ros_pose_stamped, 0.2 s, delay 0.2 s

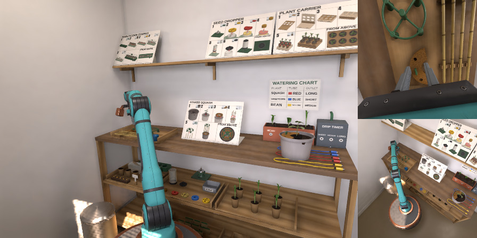R 646 575 89, 1 -13 -99, -100 -10 0, 34. Base. Camera -769 -604 501, 86 46 -22, 47 -88 -5
pose: {position: {x: 0.6459, y: 0.5751, z: 0.0889}, orientation: {x: 0.739, y: -0.670, z: 0.048, w: 0.044}}
gripper: {position: 0.0340}
base: {forward: 0.0000, left: 0.0000, turn_left: 0.000}

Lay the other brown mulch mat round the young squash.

pose: {position: {x: 0.6537, y: 0.6006, z: 0.0835}, orientation: {x: 0.753, y: -0.655, z: 0.048, w: 0.039}}
